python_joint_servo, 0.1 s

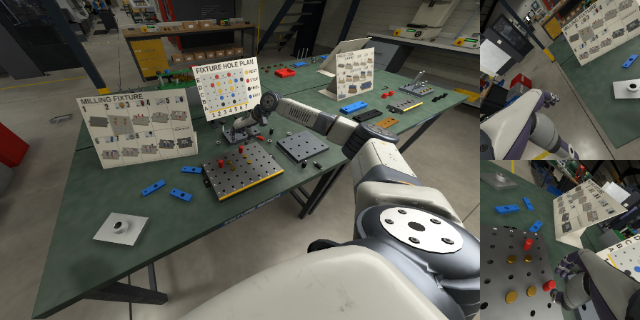R joints 64 58 -63 83 97 -60 -32, 611 -301 950, 0 4 -100, 64 77 3, 29, tips 14 25 124, 24 69 125, 7 69 125, -10 41 66, -21 39 59. L joints -9 75 46 119 80 -94 18, 412 464 1136, 0 0 -100, -100 0 0, 96, tips 15 12 123, 21 -106 124, 4 -106 125, -13 -107 122, -28 -104 102. Torso joints 705. Base. Head -28 47. Camera 121 -37 1417, 61 -32 -73, -47 -88 0
right.servo_j([1.123, 1.005, -1.102, 1.457, 1.696, -1.046, -0.566])
right.gripper.move(0.029)
right.move_thumb(0.014, 0.025, 0.124)
right.move_index(0.024, 0.069, 0.125)
right.move_middle(0.007, 0.069, 0.125)
right.move_ring(-0.010, 0.041, 0.066)
right.move_little(-0.021, 0.039, 0.059)
left.servo_j([-0.151, 1.301, 0.798, 2.078, 1.398, -1.646, 0.306])
left.gripper.move(0.096)
left.move_thumb(0.015, 0.012, 0.123)
left.move_index(0.021, -0.106, 0.124)
left.move_middle(0.004, -0.106, 0.125)
left.move_ring(-0.013, -0.107, 0.122)
left.move_little(-0.028, -0.104, 0.102)
torso.move(0.705)
base.move(0.000, 0.000, 0.000)
head.move(-0.485, 0.813)

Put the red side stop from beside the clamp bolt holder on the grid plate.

right.servo_j([1.209, 1.015, -1.114, 1.469, 1.721, -1.110, -0.528])
right.move_index(0.024, 0.068, 0.125)
right.move_middle(0.007, 0.068, 0.125)
right.move_ring(-0.010, 0.041, 0.065)
right.move_little(-0.021, 0.039, 0.060)
left.servo_j([-0.149, 1.306, 0.797, 2.075, 1.402, -1.646, 0.308])
torso.move(0.704)
